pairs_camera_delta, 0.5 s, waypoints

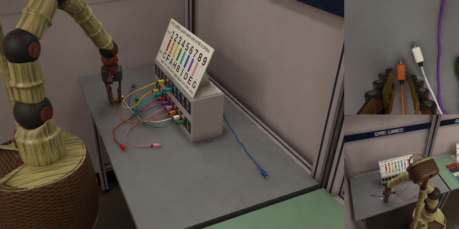R -274 -77 1785, 1 75 66, 100 -6 6, 24. Base. Camera 1737, -3 -85 -52

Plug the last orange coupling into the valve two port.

position x=+0 y=+0 z=+0 grip=-24 | base forward=+0 left=+0 turn_left=+0.0
